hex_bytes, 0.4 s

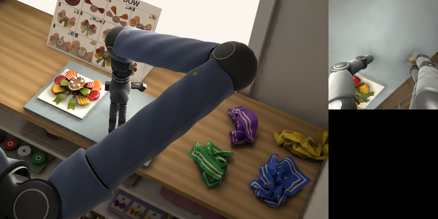R -50 1372 1245, -5 100 2, 0 2 -100, 99, tips 0 -38 175, 15 89 178, -15 78 179. Camera 1416, 6 73 68, 100 -8 0

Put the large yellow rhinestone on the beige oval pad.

7F87FA7EE8008008005A0800800800800800800800800800
